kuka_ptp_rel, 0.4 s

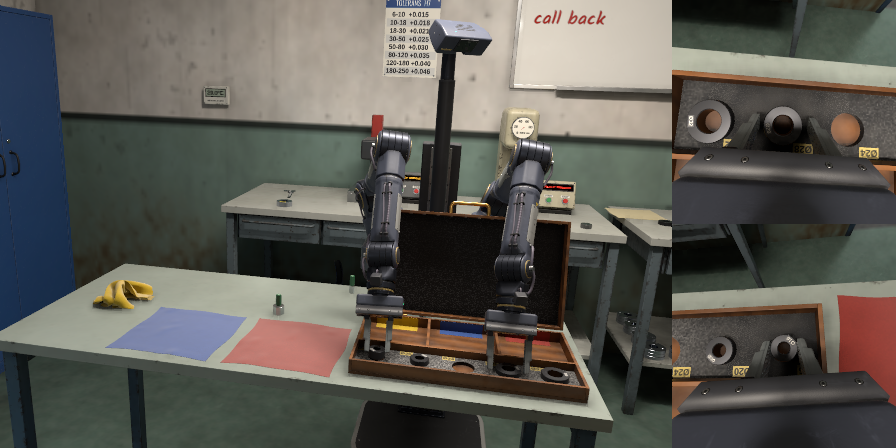R joints -25 65 -29 84 21 6 -11, 654 -110 41, 53 5 -85, 5 -100 -2, 37. L joints -7 60 -13 81 -36 14 30, 656 188 32, 47 -1 -88, -1 -100 0, 68. Torso joints 596. Base. Camera 1857 10 636, -95 -18 -24, -19 98 3

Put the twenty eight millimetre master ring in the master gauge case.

R: PTP_REL {A1 0.28, A2 0.42, A3 0.16, A4 -0.39, A5 -0.01, A6 -0.10, A7 -0.01}
R: GRIP(27.3)
L: GRIP(68.0)
